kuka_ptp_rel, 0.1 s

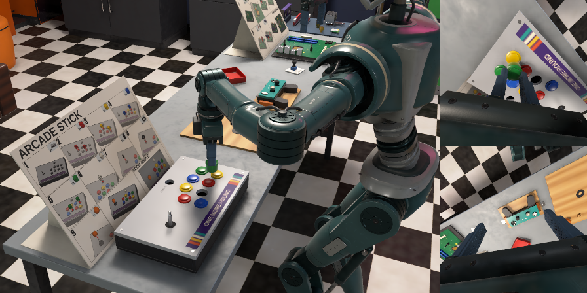R joints -23 134 45 117 131 -83 51, 353 -222 1147, 0 0 -100, 0 100 0, 110. L joints 71 95 -73 127 -90 87 -106, 307 396 965, 0 0 -100, -67 75 0, 23. Torso joints 403. Base. Camera -300 1214 1629, 49 -69 -53, -81 -58 1

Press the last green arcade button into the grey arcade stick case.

R: PTP_REL {A1 -0.04, A2 -0.01, A3 -0.03, A4 0.07, A5 -0.05, A6 0.08, A7 0.03}
L: PTP_REL {A1 0.95, A2 2.34, A3 -1.66, A4 -1.62, A5 0.30, A6 -0.79, A7 -3.95}
L: GRIP(0.1)
